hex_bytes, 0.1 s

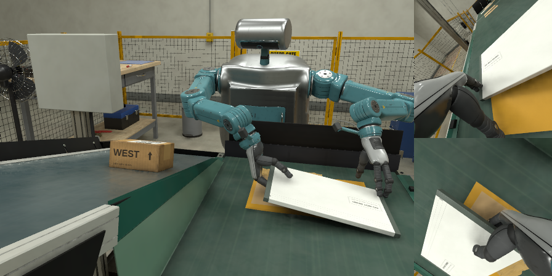R 222 410 852, 87 27 -41, -26 96 8, 20, tips 16 30 123, 21 65 124, 4 67 125. L 480 441 892, -1 100 1, -13 -1 99, 96, tips 15 12 123, 21 -106 124, 4 -106 126. Camera 462, 0 32 95, 100 0 0

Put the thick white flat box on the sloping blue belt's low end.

8027FE81781F809813C288007BC815800843811800812813800800800800800800000800800800800800800800800800
